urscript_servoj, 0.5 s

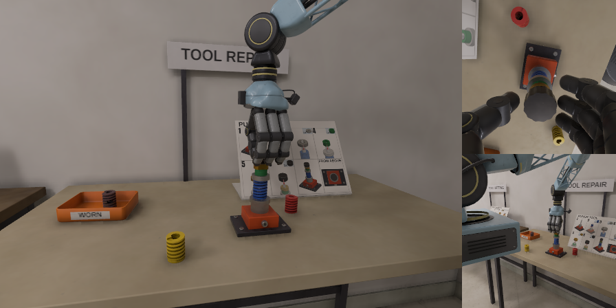R joints 6 65 56 92 -62 59 -135, 693 360 1018, 0 0 -100, -90 -43 0, 52, tips 0 -39 176, 30 36 178, 0 37 178, -30 36 178. Torso joints 689. Camera 90 371 1124, 98 11 -18, 11 -99 1
servoj([0.0978, 1.1403, 0.9856, 1.6060, -1.0839, 1.0297, -2.3493])
rq_move(167)
set_thumb([0.000, -0.039, 0.176])
set_index([0.030, 0.036, 0.178])
set_middle([0.000, 0.037, 0.178])
set_ring([-0.030, 0.036, 0.178])
set_torso([0.689])

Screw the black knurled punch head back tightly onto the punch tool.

servoj([0.1147, 1.1666, 1.0257, 1.6065, -1.1247, 1.0607, -2.5668])
rq_move(204)
set_thumb([0.000, -0.025, 0.176])
set_index([0.030, 0.023, 0.178])
set_middle([0.000, 0.030, 0.178])
set_ring([-0.030, 0.022, 0.178])
